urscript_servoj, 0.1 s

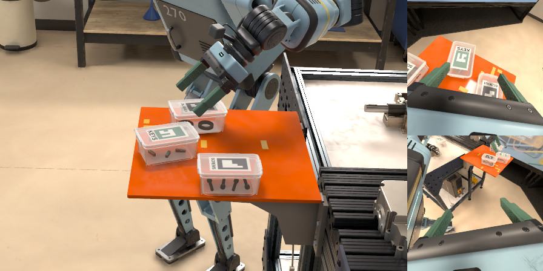R joints 103 27 -29 132 -84 88 4, 341 -34 1204, 15 80 -58, 96 1 26, 110. L joints -10 108 39 81 -52 51 -33, 597 507 1099, 65 -35 -68, -46 -89 1, 110. Torso joints 405. Camera 1505 1402 1724, -63 -60 -49, -70 71 4
servoj([1.7947, 0.4689, -0.5037, 2.3119, -1.4577, 1.5436, 0.0650]) # right
rq_move(0) # right
servoj([-0.1729, 1.8778, 0.6772, 1.4218, -0.9117, 0.8860, -0.5724]) # left
rq_move(0) # left
set_torso([0.405])

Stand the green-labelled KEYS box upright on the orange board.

servoj([1.7944, 0.4691, -0.5032, 2.3114, -1.4572, 1.5435, 0.0641]) # right
servoj([-0.2917, 1.9723, 0.7220, 1.2545, -0.7865, 0.8795, -0.6762]) # left
